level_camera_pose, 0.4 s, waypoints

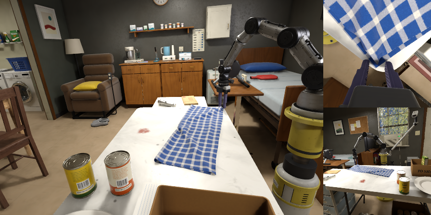R 378 398 1071, 0 100 0, -47 0 88, 28. Camera 419, -2 34 94, 100 6 0
R594600518500600500453500588028

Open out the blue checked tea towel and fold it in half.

R594593517500600500454500589046
